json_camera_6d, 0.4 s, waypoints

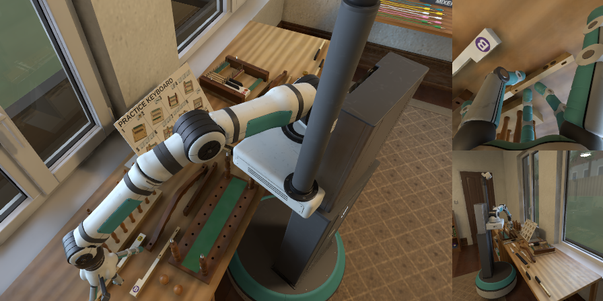R -362 396 958, 0 63 78, -89 -35 28, 25, tips 0 -20 147, 113 -37 129, 13 17 147, -12 17 147, -112 -36 129. Base. Camera 1017, 0 -63 -77
{"arm": {"position": [-0.362, 0.396, 0.958], "rotation": [-0.451, 0.693, -0.563, -0.893, -0.350, 0.284], "gripper": 0.025, "thumb": [0.000, -0.020, 0.147], "index": [0.113, -0.037, 0.129], "middle": [0.013, 0.017, 0.147], "ring": [-0.012, 0.017, 0.147], "little": [-0.112, -0.036, 0.129]}, "base": [0.000, 0.000, 0.000]}

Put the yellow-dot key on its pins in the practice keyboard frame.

{"arm": {"position": [-0.362, 0.398, 0.961], "rotation": [-0.451, 0.692, -0.564, -0.893, -0.351, 0.283], "gripper": 0.011, "thumb": [0.000, -0.012, 0.147], "index": [0.112, -0.036, 0.130], "middle": [0.008, 0.011, 0.147], "ring": [-0.008, 0.011, 0.147], "little": [-0.113, -0.036, 0.129]}, "base": [0.000, 0.000, 0.000]}
